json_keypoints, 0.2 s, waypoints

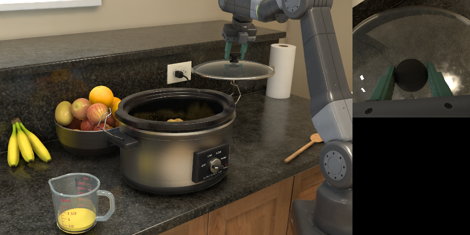R 349 -610 1177, 11 -32 -94, -94 -33 0, 46. Camera 408 1081 1542, 8 -94 -34, -99 -10 3
{"arm": {"points": [336.1, -571.1, 1290.1, 380.1, -598.8, 1177.0, 317.9, -620.4, 1177.2]}}

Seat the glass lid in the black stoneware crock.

{"arm": {"points": [349.7, -529.5, 1323.6, 391.0, -556.4, 1210.7, 339.3, -577.9, 1210.7]}}
